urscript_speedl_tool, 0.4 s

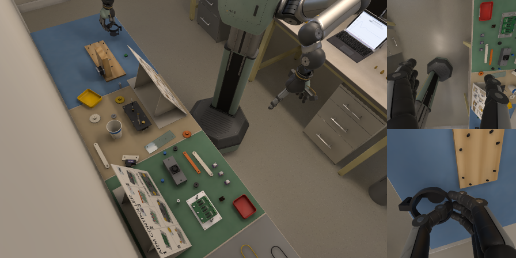R -479 1192 1527, -18 98 -5, -87 -18 -46, 0, tips 0 -7 144, 23 2 146, 0 7 146, -23 2 144. L 454 833 683, 0 100 0, -91 0 -41, 126, tips 0 76 145, 23 -74 147, 0 -74 147, -23 -74 147. Base. Camera 2160, 7 84 53, 100 -8 0

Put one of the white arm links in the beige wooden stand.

speedl(in_tool([0.009, -0.024, 0.061, 0.14, 0.02, -0.05]), a=5) # right
rq_move(255) # right
set_thumb([0.000, 0.000, 0.000]) # right
set_index([0.000, 0.000, 0.000]) # right
set_middle([0.000, 0.000, 0.000]) # right
set_ring([0.000, 0.000, 0.000]) # right
speedl(in_tool([-0.001, -0.001, -0.001, 0.00, 0.00, 0.00]), a=5) # left
rq_move(0) # left
set_thumb([0.000, 0.000, 0.000]) # left
set_index([0.000, 0.000, 0.000]) # left
set_middle([0.000, 0.000, 0.000]) # left
set_ring([0.000, 0.000, 0.000]) # left
set_base([0.000, 0.000, 0.000])
